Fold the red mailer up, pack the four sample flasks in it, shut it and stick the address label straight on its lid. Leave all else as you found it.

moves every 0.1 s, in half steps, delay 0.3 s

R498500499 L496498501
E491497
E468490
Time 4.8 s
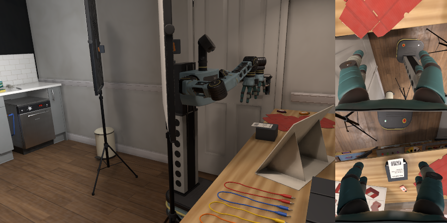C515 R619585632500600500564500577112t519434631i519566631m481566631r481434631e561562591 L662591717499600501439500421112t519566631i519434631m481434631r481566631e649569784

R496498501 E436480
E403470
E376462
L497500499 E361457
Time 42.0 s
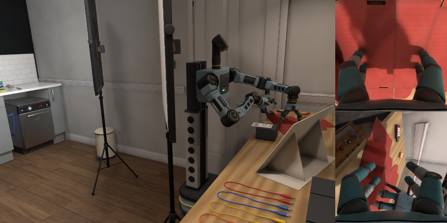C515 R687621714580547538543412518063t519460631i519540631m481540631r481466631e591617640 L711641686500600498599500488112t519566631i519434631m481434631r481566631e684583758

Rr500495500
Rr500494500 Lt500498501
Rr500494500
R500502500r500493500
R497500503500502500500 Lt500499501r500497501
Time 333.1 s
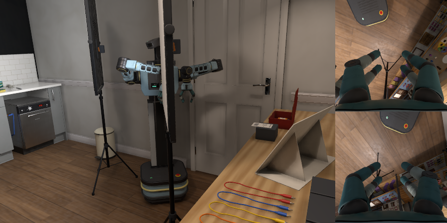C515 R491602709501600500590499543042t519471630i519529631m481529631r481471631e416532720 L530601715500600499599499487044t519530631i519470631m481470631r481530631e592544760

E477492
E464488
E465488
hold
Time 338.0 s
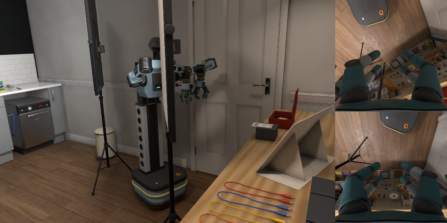C515 R530602716500600500555499584042t519471630i519529631m481529631r481471631e459532686 L559601741501600499592500540044t519530631i519470631m481470631r481530631e589544812

B492469519
B489461524
B488454528
B487448532
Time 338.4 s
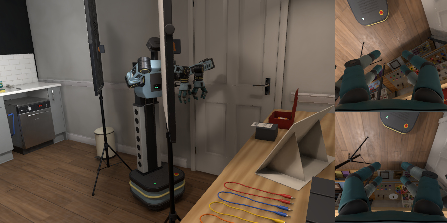C515 R525602715500600500552500585042t519471630i519529631m481529631r481471631e456532684 L554601741501600499590500543044t519530631i519470631m481470631r481530631e583544812

B485443535
B484439538
B484436540
B483433541
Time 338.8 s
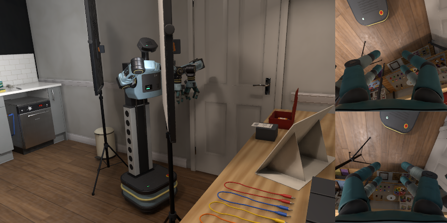C515 R512602712500600500545499589042t519471630i519529631m481529631r481471631e446532675 L538601740501600499586500551044t519530631i519470631m481470631r481530631e563544813

B483431542
B483431543
B483432542
B483434541
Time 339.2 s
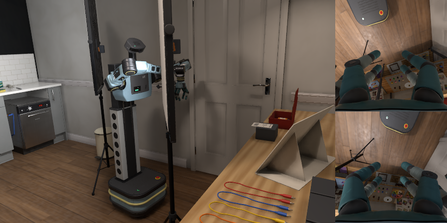C515 R495602706500600500534499594042t519471630i519529631m481529631r481471631e435532662 L518601737501600499579500561044t519530631i519470631m481470631r481530631e533544813

B484436539
B485440537
B486445534
B487451530
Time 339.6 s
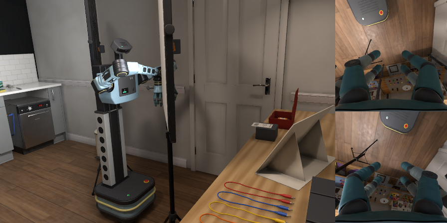C515 R476602696500600501520499598042t519471630i519529631m481529631r481471631e421532642 L494601730501600500570499571044t519530631i519470631m481470631r481530631e495544807

B488457526
B490464523
B493472518
B495480513
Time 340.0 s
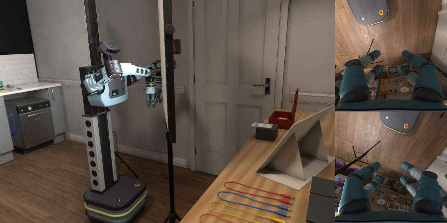C515 R464602688500600501511499599042t519471630i519529631m481529631r481471631e415532630 L479601723501600500563499577044t519530631i519470631m481470631r481530631e473544800

B497488507
B498495503
B499495501
B498489501
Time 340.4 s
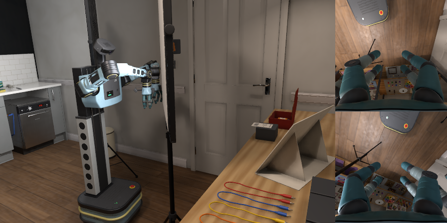C515 R459602684500600501507499600042t519471630i519529631m481529631r481471631e413532624 L473601720501600500560499580044t519530631i519470631m481470631r481530631e465544797

B497481502
B496474504
B495466505
B494460506
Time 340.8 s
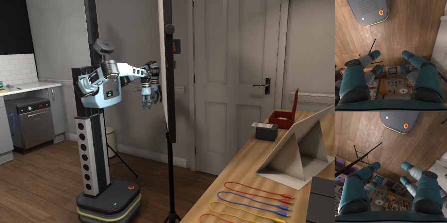C515 R458602683500600500506500600042t519471630i519529631m481529631r481471631e412532622 L472602719501600499560500580044t519530631i519470631m481470631r481530631e462544795

B493454507
B492449507
B491444508
B490439509
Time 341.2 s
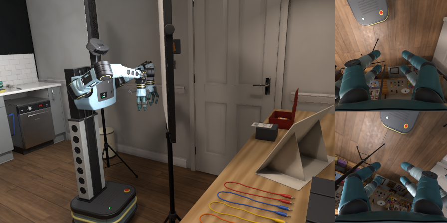C515 R450602670500600501505499600042t519471630i519529631m481529631r481471631e405532610 L463601706501600500558499581044t519530631i519470631m481470631r481530631e454544784

B490435509
B490433509
B490431510
B489429510
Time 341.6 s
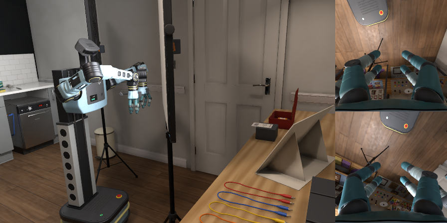C515 R437602648500600501502499600042t519471630i519529631m481529631r481471631e393532585 L448601685501600500556499583044t519530631i519470631m481470631r481530631e436544760

B489428510
B489428510
B490429511
B490431510
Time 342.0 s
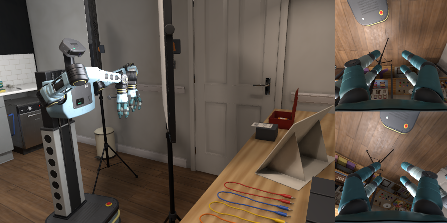C515 R423602623500600501499499600042t519471630i519529631m481529631r481471631e381532559 L434601661501600500554500584044t519530631i519470631m481470631r481530631e419544736

B490434509
B490437509
B491441509
B492446508
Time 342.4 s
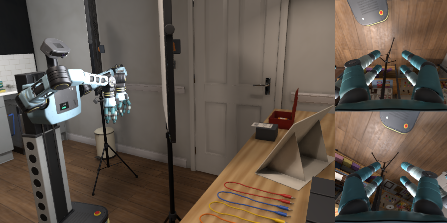C515 R410602599500600501496499600042t519471630i519529631m481529631r481471631e370532534 L420601636501600500551499586044t519530631i519470631m481470631r481530631e403544711

B492451507
B493456506
B494462505
B495469504
